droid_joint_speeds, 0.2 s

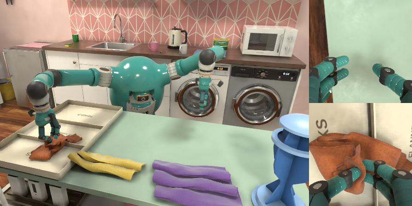R joints 122 87 -79 64 -77 102 38, 570 -481 859, -8 4 -100, -85 52 9, 0, tips 0 -8 142, 12 10 145, -12 9 145. L joints 155 66 -104 78 -60 97 10, 577 218 954, -3 1 -100, 86 -50 -3, 38, tips 0 28 145, 12 -27 147, -12 -27 147. Torso joints 275. Base. Camera 1489 -248 1408, -89 22 -41, 24 97 1

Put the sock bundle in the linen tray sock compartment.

[0.15, -0.02, 0.05, -0.07, -0.21, 0.00, -0.04, 1.00, 0.000, 0.000, 0.000, 0.000, 0.000, 0.000, 0.000, 0.000, 0.000, 0.00, 0.00, 0.00, -0.01, 0.00, 0.00, 0.00, 0.70, 0.000, 0.000, 0.000, 0.000, 0.000, 0.000, 0.000, 0.000, 0.000, 0.000, 0.000, 0.000, 0.00]
